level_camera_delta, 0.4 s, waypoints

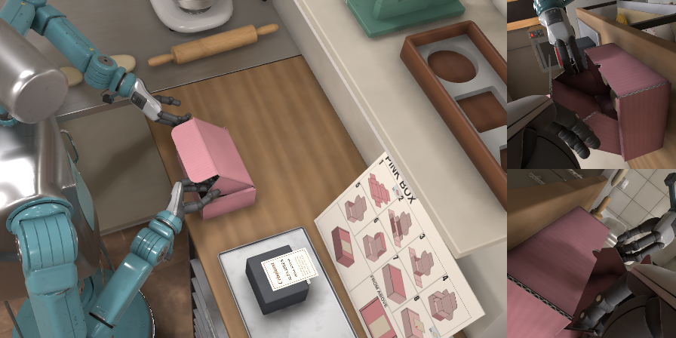R -23 1338 832, 92 10 39, -38 -10 92, 0, tips 14 38 124, 24 49 125, 4 50 125. L -117 1318 1056, 81 49 32, -42 9 90, 45, tips 15 -17 125, 21 -77 126, 4 -77 126. Base. Camera 2353, 5 83 56, 100 -6 0

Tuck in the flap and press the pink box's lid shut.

R500501500500500500500t507530485i496491496m502485491 L514476505483493530501t500500500i500500500m500500500 B500500500
